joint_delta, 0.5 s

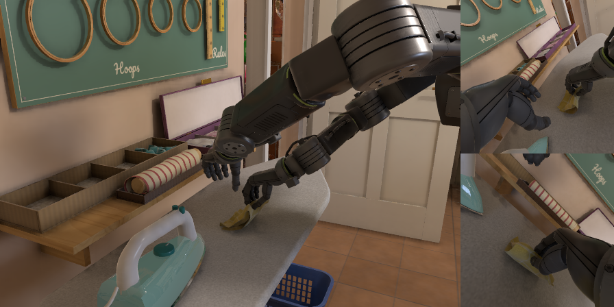R joints 52 -13 -93 66 2 -75 91, 492 192 934, 23 3 -97, 97 6 23, 0, tips 14 38 101, 17 50 105, 4 50 104, -11 47 103, -23 48 92. L joints 114 74 -145 102 -32 18 126, 492 314 1046, 6 -29 -96, -83 52 -20, 40, tips 13 -13 104, 18 -65 105, 3 -65 106, -11 -66 102, -23 -68 92. Torso joints 868. Base. Camera 79 1016 1366, 48 -82 -30, -86 -50 0

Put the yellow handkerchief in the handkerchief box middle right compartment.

R511509515525430479494500t501511495i500491497m500496499r500500500l500499500 L498500502499501500498500t500500500i500500500r500500500l500500500 B500500500
